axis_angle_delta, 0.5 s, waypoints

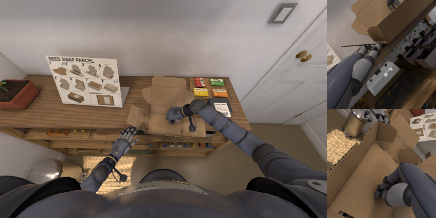R 449 -53 835, 11 0 -99, 12 99 1, 0, tips 12 52 121, 20 42 122, 2 51 124, -13 50 122, -28 53 110. L 340 194 774, 52 -18 -83, -75 37 -55, 30, tips 55 -104 74, 27 -145 93, 4 -154 100, -18 -145 97, -40 -123 85. Base. Head 0 56. Camera 119 1 1465, 56 0 -83, 0 -100 0

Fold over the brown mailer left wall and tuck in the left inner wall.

right position: -0.2 -0.4 -1.2; rotation: -0.59 0.81 0.08 0.9; thumb: 0.8 3.0 -1.9; index: -0.1 -1.2 -0.7; middle: 0.3 -1.0 -0.4; ring: 0.0 0.0 0.0; little: 0.0 0.0 0.0
left position: 0.9 0.7 0.8; rotation: 0.01 0.20 -0.98 3.0; thumb: 0.0 0.0 0.0; index: -0.1 -0.2 -0.2; middle: 0.0 0.1 0.2; ring: 0.0 0.1 0.1; little: 0.0 0.0 0.0
base: 0.0 0.0 0.0
head: 0.7 -0.1
